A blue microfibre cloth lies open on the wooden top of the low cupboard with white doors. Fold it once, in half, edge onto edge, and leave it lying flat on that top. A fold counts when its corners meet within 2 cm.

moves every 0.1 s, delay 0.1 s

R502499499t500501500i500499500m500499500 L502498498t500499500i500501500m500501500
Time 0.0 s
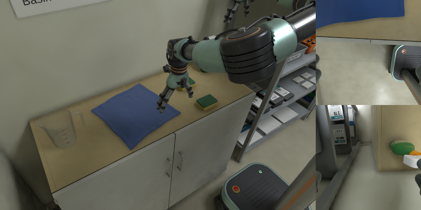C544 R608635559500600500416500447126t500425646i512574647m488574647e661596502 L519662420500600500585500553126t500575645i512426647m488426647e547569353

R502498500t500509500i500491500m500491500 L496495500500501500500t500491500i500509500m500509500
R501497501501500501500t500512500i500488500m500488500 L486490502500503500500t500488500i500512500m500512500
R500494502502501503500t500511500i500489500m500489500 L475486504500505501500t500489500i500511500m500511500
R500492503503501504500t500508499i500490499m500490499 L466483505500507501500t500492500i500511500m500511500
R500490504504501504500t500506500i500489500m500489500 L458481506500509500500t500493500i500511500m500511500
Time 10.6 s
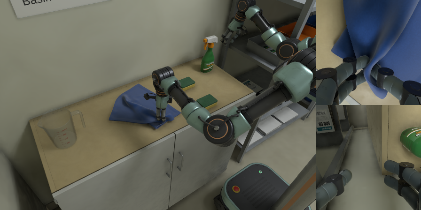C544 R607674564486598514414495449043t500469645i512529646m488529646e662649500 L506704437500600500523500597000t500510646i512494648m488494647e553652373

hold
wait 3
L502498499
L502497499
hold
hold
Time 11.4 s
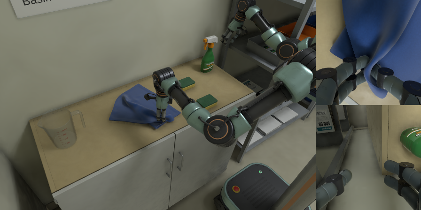C544 R607674564486598514414495449043t500469645i512529646m488529646e662649500 L507704437500600500523500597000t500510646i512494648m488494647e553653373

hold
L505499504t500478488i500517491m500517491
L508499508t500495494i500501496m500501496
L507498507t500514499i500483499m500483499
L504498504t500521500i500479500m500479500
L502499502t500523501i500476501m500477501
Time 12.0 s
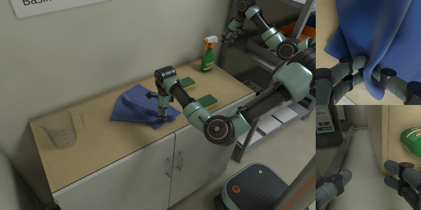C544 R607674564486598514414495449043t500469645i512529646m488529646e662649500 L509704440500600500523500597020t500520645i512482646m488482646e554655375

L501497502t500512500i500487500m500487500
L501488503
L499477503m500499500
L492467503500502502500t500499500i500501500
L482461502500506503500i500501500
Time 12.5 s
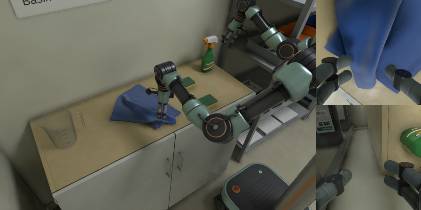C544 R607674564486598514414495449043t500469645i512529646m488529646e662649500 L508698442500600500523500597045t500532645i512469646m488470647e553654377

L470462501501511504500
L461468499501514505500
L456472499501516507500
L453474499501517508500
L453476500501517508500
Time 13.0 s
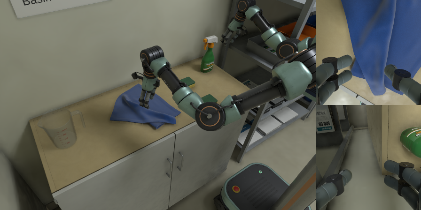C544 R607674564486598514414495449043t500469645i512529646m488529646e662649500 L488681442491600503545502589043t500531645i512470646m488470647e546647384

L454477501501517507500
L452476502501517508500
L453478502501516508500
L455480501501515508500
L459483501501514507500
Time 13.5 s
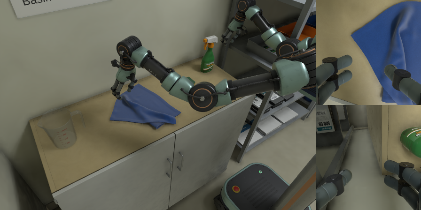C544 R607674564486598514414495449043t500469645i512529646m488529646e662649500 L462669442481598509569506572043t500531645i512470646m488470647e541637399

L467486501500509505500
L478490501500504503500
L490494501
hold
hold
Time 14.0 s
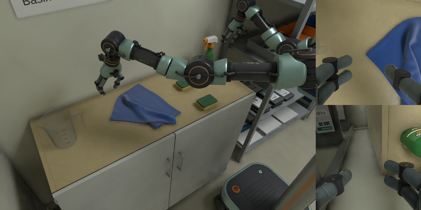C544 R607674564486598514414495449043t500469645i512529646m488529646e662649500 L449664443478597512577510564043t500531645i512470646m488470647e537620411

hold
hold
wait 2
L504498499
hold
hold
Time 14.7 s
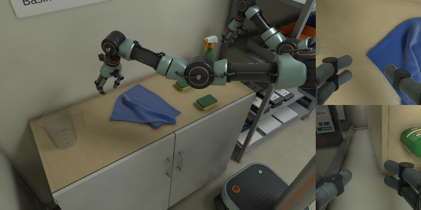C544 R607674564486598514414495449043t500469645i512529646m488529646e662649500 L449664443477597512576510564043t500531645i512470646m488470647e537620411

hold
hold
R502503500e500502501 L503502499e500501503
R502510500e500509501 L503509499e500508503
R502517499e500517501 L502517499e500515503
R501523499e500521501 L502523500e500520503
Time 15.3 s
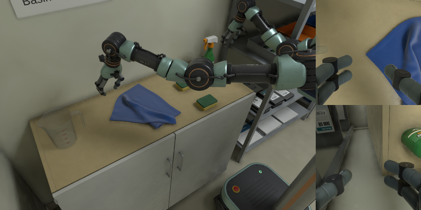C544 R607676564485598514414495449043t500469645i512529646m488529646e662651500 L449666443477597512576510564043t500531645i512470646m488470647e537623411

R501527500e501522500 L503526500e501522502
R501523500e501520500 L503523499e500521502
R502520499e500520501 L503520499e500519502
R502518499e500519501 L503517499e500518502
R502520499e500520501 L503518499e500519502
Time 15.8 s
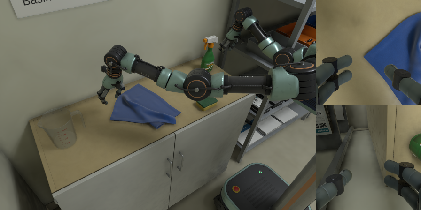C544 R607688564485598514414495449043t500469645i512529646m488529646e662663500 L449679443477597512576510564043t500531645i512470646m488470647e537634411

R501520500e500520501 L502519499e500519502
R501521500e500520501 L502520499e500519502
R501520499e500520501 L503519499e500519502
R502518499e500520501 L503518499e500519502
R502513499e499517503 L503512499e500516503
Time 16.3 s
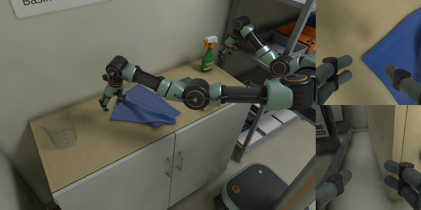C544 R607700564485598514414495449043t500469645i512529646m488529646e662674500 L449691443477597512576510564043t500531645i512470646m488470647e537646411

Re499509503 L502505499
R501500500
hold
hold
hold
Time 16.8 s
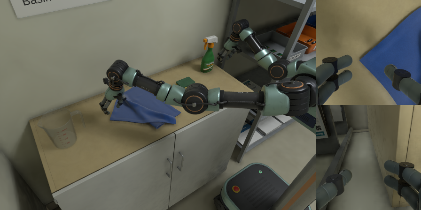C544 R607703564485598514414495449043t500469645i512529646m488529646e662679500 L449694443477597512576510564043t500531645i512470646m488470647e537650411

L505507505501500500500
L507514509502500500500
L506519509503499500500
L505521507503499501500
L504519504
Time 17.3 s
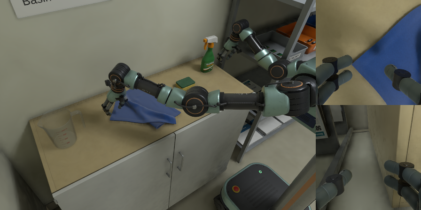C544 R607704564486598514414495449043t500469645i512529646m488529646e662679500 L450700446477596514576508564043t500531645i512470646m488470647e538654411

L503515502501500500500
L503511501
L503507500
L502504499
hold
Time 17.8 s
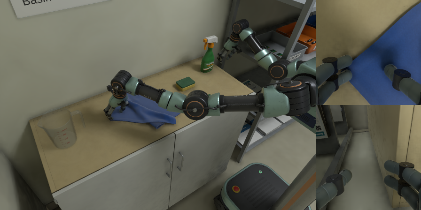C544 R607704564485598514414495449043t500469645i512529646m488529646e662679500 L450708447477596516576507565043t500530645i512470646m488470647e539658410

Lt500501501
hold
Lt500497501i500504500m500505500
L503502500t500495500i500505500
L504502501t500495500m500505500
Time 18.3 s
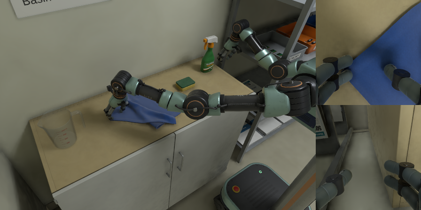C544 R607704564485598514414495449043t500469645i512529646m488529646e662679500 L451708447477596517576507565041t500530646i512472646m488472647e539658411

L504502501t500494500i500505500m500505500
L505502501t500495500i500505500m500505500
L505502501t500495500i500505500m500505500
L505502501t500495500i500505500m500505500
L505502501t500495500i500505500m500505500
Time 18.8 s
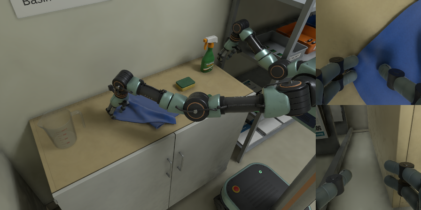C544 R607704564485598514414495449043t500469645i512529646m488529646e662679500 L452708449477596516576507565027t500522645i512479646m488477647e539660410

L505502501t500495500i500505500m500505500
L505502501t500495500i500505500m500505500
L505501502t500495500i500505500m500505500
L505501502t500495500i500505500m500505500
L505501502t500495500i500505500m500505500
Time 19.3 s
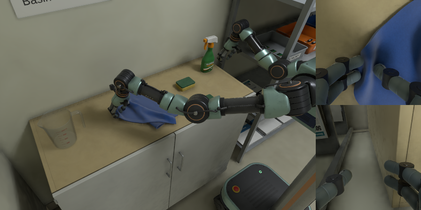C544 R607704564485598514414495449043t500469645i512529646m488529646e662679500 L453708450476596516576508565013t500515645i512486647m488483647e540662409

L505501502t500495500i500505500m500505500
L505501502t500495500i500505500m500505500
L505501502t500495500i500505500m500505500
Lt500495500i500506500m500505500
L504501501t500494500i500507500m500506500
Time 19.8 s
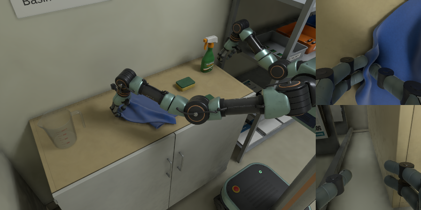C544 R607704564485598514414495449043t500469645i512529646m488529646e662679500 L454708451476596516576508565003t500509646i512491648m488487647e540663409

Lt500498499i500508499m500501500
L503502500t500493497i500507497m500505498
Lt500483492i500515493m500513495
Lt500475487i500520490m500519492
Lt500473484i500523488m500520491
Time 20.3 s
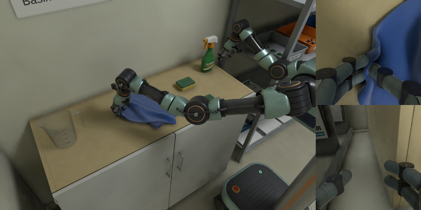C544 R607704564485598514414495449043t500469645i512529646m488529646e662679500 L455708451476596516576508565001t500509647i512492648m488490647e540663409

hold
Lt500474485
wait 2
L505493501
L508481504500498500500
L515473509502492500500
L524472513504484498500
